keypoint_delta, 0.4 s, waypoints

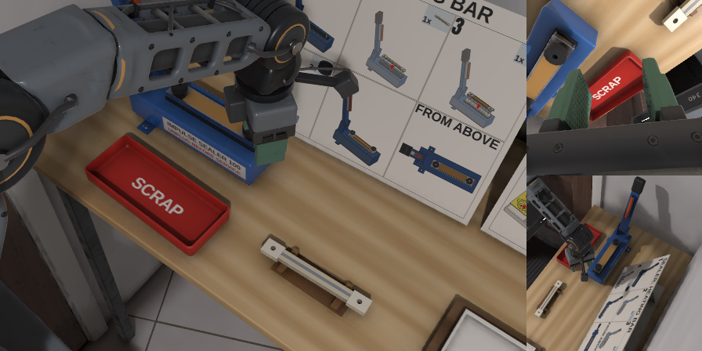R 14 657 531, 0 100 0, 27 0 -96, 52. Camera 815, 2 81 58, 100 -2 0

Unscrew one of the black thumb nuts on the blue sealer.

R482513576518500505482501500
